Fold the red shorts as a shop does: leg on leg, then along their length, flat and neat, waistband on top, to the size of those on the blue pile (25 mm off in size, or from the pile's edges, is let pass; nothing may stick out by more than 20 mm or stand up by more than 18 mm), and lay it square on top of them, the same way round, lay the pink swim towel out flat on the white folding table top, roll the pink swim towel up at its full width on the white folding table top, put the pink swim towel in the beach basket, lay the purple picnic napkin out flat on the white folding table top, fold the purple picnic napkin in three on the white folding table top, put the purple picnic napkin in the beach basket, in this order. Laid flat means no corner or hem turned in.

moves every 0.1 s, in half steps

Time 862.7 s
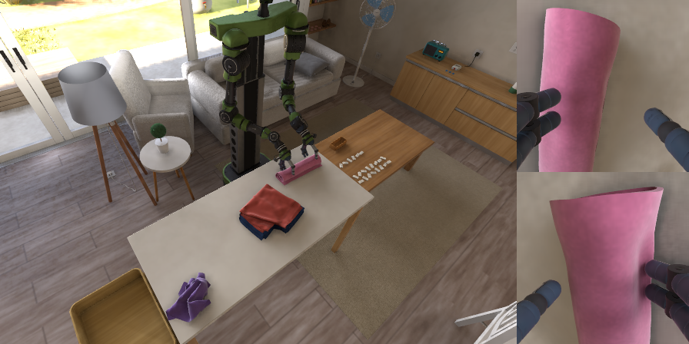C548 R569827550528589463447547571075t500453645i512545647m488545646e472772624 L606815575529588463556453432074t500546645i512455646m488455647e571773695

L494578512
L503568498
L508546494
hold
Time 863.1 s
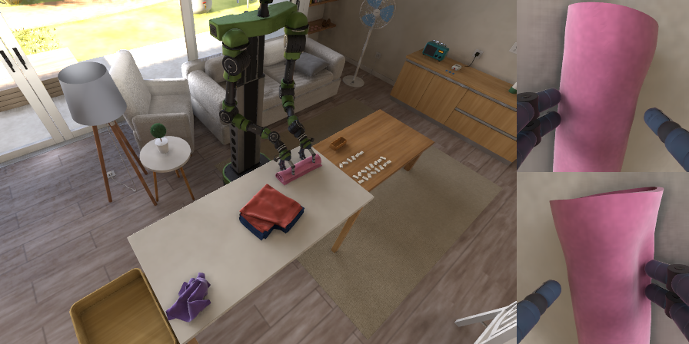C548 R569827550528589463447546571075t500453645i512545647m488545646e472772624 L605826576529588464556453431074t500546645i512455646m488455647e571773695

hold
hold
hold
R504502499 L505500496
R506496498 L506494495
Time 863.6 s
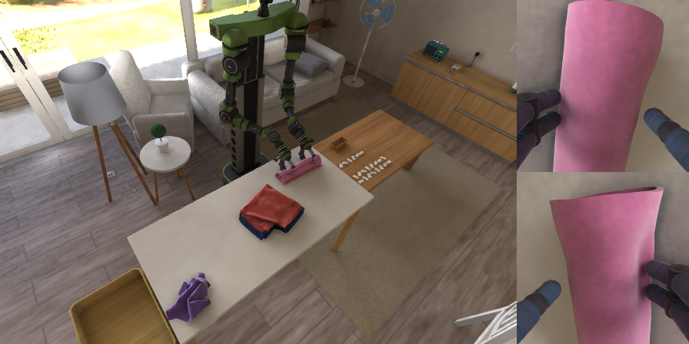C548 R569827550528589463447546571075t500453645i512545647m488545646e472772624 L605827576529588464556453431074t500546645i512455646m488455647e571773695

R509486495 L508486494
R511480494 L511480494
R512480493 L513478490
R514482489 L514482489
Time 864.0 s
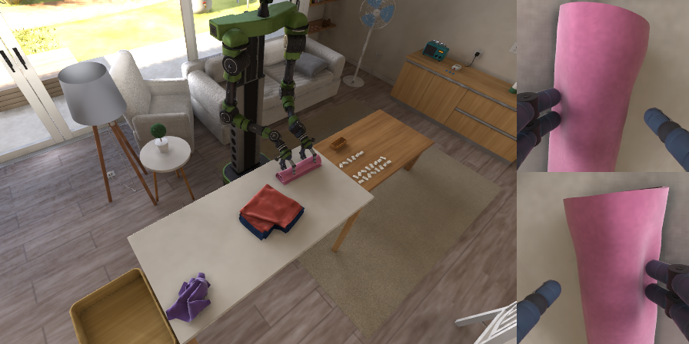C548 R570824549528588463447547571075t500453645i512546647m488545646e472772624 L606824575529588464556453432074t500546645i512455646m488455647e571773694

R516484488 L514484486
R514486486 L516486485
R516486485 L516486482
R518488484 L518488481
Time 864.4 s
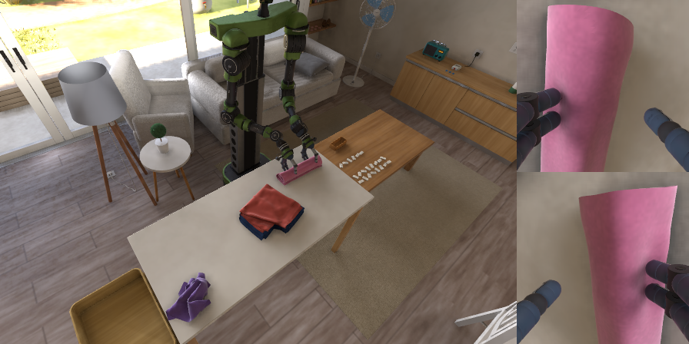C548 R572821547528589463447547571075t500453645i512546647m488545646e475772623 L608821573529588464556453431074t500546645i512455646m488455647e571773692

R519488482 L519488480
R519490480 L522490480
R519494480 L521490478
R519494480 L521492478
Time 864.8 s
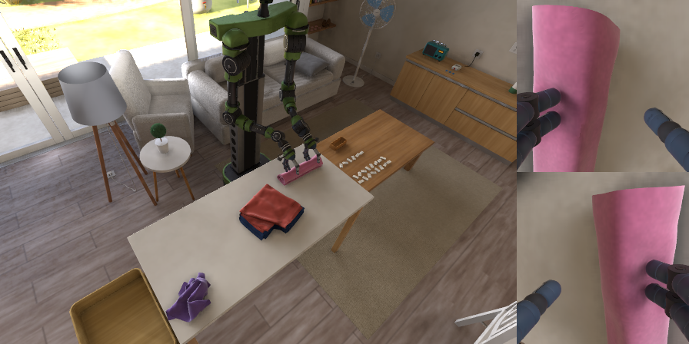C548 R574818543528588463447547571075t500453645i512546647m488545646e478772621 L611818569529588464556453431074t500546645i512455646m488455647e571773688

R521496481 L521494478
R521498481 L521496478
R524500479 L523498477
R525500477 L521500475
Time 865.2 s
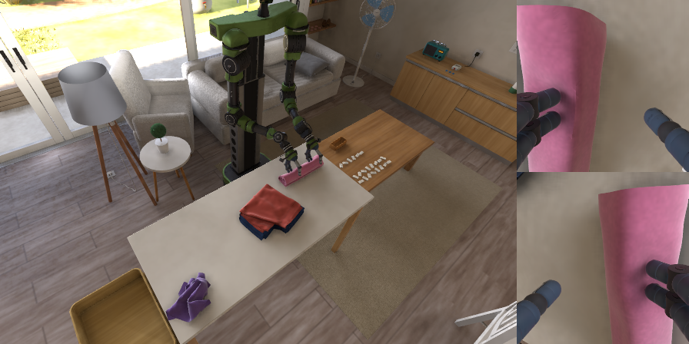C548 R577817540528589463447547571075t500453645i512546647m488545646e481773619 L613817566529588464556453432074t500546645i512455646m488455647e572773684

R525502477 L525502473
R525504477 L525500473
R524504476 L526502475
R523504477 L524502476
